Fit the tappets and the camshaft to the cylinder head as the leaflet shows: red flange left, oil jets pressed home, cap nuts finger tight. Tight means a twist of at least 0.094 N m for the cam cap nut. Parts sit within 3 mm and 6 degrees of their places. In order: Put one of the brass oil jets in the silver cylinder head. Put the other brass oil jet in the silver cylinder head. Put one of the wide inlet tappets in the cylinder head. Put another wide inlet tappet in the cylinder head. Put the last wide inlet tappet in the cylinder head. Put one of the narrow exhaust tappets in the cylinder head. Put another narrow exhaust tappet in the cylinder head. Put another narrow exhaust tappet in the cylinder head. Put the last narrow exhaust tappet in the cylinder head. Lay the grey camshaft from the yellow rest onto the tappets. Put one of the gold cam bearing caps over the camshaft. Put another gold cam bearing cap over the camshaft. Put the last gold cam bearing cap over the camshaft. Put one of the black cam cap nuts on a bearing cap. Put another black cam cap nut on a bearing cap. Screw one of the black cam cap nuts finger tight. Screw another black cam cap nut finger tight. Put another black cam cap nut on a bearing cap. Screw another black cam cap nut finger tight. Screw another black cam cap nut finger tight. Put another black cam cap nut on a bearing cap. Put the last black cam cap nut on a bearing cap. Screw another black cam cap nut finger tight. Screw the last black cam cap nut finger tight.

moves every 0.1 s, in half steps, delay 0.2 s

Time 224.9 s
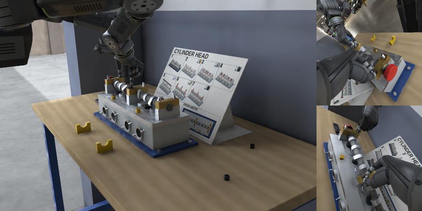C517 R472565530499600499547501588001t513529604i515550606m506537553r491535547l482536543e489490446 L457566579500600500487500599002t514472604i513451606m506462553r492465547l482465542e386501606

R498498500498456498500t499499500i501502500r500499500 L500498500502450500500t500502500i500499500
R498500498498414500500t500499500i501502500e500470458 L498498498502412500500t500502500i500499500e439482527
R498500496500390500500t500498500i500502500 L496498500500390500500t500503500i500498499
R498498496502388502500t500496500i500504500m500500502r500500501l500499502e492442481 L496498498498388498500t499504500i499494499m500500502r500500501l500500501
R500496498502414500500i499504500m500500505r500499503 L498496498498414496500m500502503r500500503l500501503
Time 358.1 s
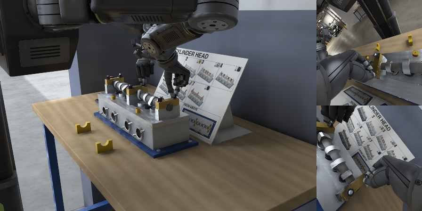C517 R509565495499600500568501574001t513529604i513550605m506537553r492534548l482534543e525498410 L483565537500600500532500595002t513470604i514450605m506462553r492466548l482466543e427497582

R496498498498436500500t500500499i500502500 L496498500502432500500t500501500i500498500
R498498496498400500500t500499500i500502500e492486459 L496498500500400500500t500501500i500498500e431482530
R498500496498384500500t500498500i500503500 L498498500500386498500t501502500i500497500
R498498498502390500500t500496500i500504500e491430483 L498498500498390498500t501503499
R500496500504406502500t500497500 L498496500498406498500e457462510
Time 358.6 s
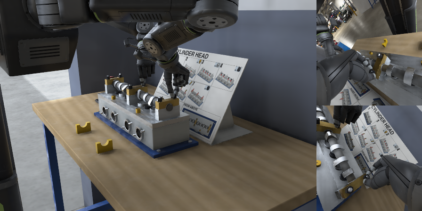C517 R509566494500600498544501590005t511527604i513553606m506537554r492533549l482533544e524497408 L483565537499600501494499600006t512473605i514447605m506462553r492466548l482466543e422496584

R502494500502422500500m500500501e497412538 L498498500498422498500t500502500m500501502r500500502l500500501
R504494500502432500500t501499500m500500504r500500502l500500501e499452530 L498498500500430498500t499502500i499499500m500500505r500500503l500501503
R504496502502434500500t501499500m500500505r500501504l500501503e503514506 L498498498500432498500m500500505r500501503e509434487
R500498500502434500500m499500505l500499504e507562489 L496496496498434500500t500501500m499500505r499499504l500501504e499466494
R498498498502432502500i500499500m499500504r500500502l500500503 L497498492498434500500m499500502r500500504e475526512
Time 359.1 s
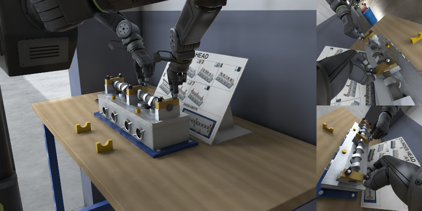C517 R509565494501600499478501597010t512524604i513557606m506536557r492533550l482533545e523482410 L483566538499600501432499573010t513477604i513445605m506463556r492466550l482467545e413485586

R496498498500422502500m500500502r500500503l501499503 L497500494500424500500m500500502l500500503
R496498500500404500500m500500502r500500502 L498498502502404498500m500500502r500500502
R496498502502398500500l500500501 L499496506502388496500
R496498502502406502500r499500501e504530541 L502496504501380494500m500500502e537556493
R498498500500424500500e505514561 L502496500501398494500t500496500e558528485
